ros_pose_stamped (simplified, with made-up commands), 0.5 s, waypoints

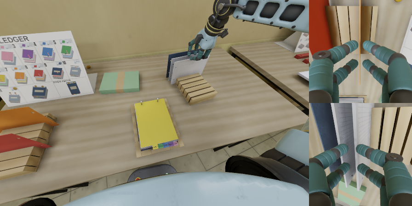R 572 -297 168, 31 5 -95, -94 -15 -31, 12, tips 18 -27 131, 19 1 127, -19 2 127, -19 -27 131. L 393 485 180, 0 0 -100, 100 4 0, 6, tips 18 11 131, 19 -11 131, -19 -12 131, -19 11 131. Base. Camera 125 -12 446, 58 -11 -80, -18 -98 0
right_pose: {position: {x: 0.5723, y: -0.2973, z: 0.1678}, orientation: {x: -0.751, y: 0.641, z: -0.103, w: 0.121}}
right_gripper: {position: 0.0117}
right_thumb: {thumb_x: 0.0181, thumb_y: -0.0269, thumb_z: 0.1308}
right_index: {index_x: 0.0186, index_y: 0.0011, index_z: 0.1272}
right_middle: {middle_x: -0.0186, middle_y: 0.0019, middle_z: 0.1271}
right_ring: {ring_x: -0.0186, ring_y: -0.0270, ring_z: 0.1309}
left_pose: {position: {x: 0.3931, y: 0.4854, z: 0.1801}, orientation: {x: 0.692, y: 0.722, z: 0.000, w: 0.001}}
left_gripper: {position: 0.0063}
left_thumb: {thumb_x: 0.0183, thumb_y: 0.0111, thumb_z: 0.1309}
left_index: {index_x: 0.0186, index_y: -0.0114, index_z: 0.1307}
left_middle: {middle_x: -0.0186, middle_y: -0.0117, middle_z: 0.1311}
left_ring: {ring_x: -0.0186, ring_y: 0.0115, ring_z: 0.1307}
base: {forward: 0.0000, left: 0.0000, turn_left: 0.000}

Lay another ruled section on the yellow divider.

right_pose: {position: {x: 0.5725, y: -0.2989, z: 0.1395}, orientation: {x: -0.751, y: 0.641, z: -0.102, w: 0.121}}
right_gripper: {position: 0.0119}
right_index: {index_x: 0.0186, index_y: 0.0009, index_z: 0.1275}
right_middle: {middle_x: -0.0186, middle_y: 0.0025, middle_z: 0.1277}
right_ring: {ring_x: -0.0186, ring_y: -0.0273, ring_z: 0.1310}
left_pose: {position: {x: 0.3932, y: 0.4853, z: 0.1801}, orientation: {x: 0.692, y: 0.722, z: 0.000, w: 0.001}}
left_gripper: {position: 0.0064}
left_thumb: {thumb_x: 0.0183, thumb_y: 0.0113, thumb_z: 0.1310}
left_index: {index_x: 0.0186, index_y: -0.0117, index_z: 0.1308}
left_middle: {middle_x: -0.0186, middle_y: -0.0119, middle_z: 0.1305}
left_ring: {ring_x: -0.0186, ring_y: 0.0117, ring_z: 0.1306}
base: {forward: -0.0001, left: 0.0000, turn_left: 0.000}
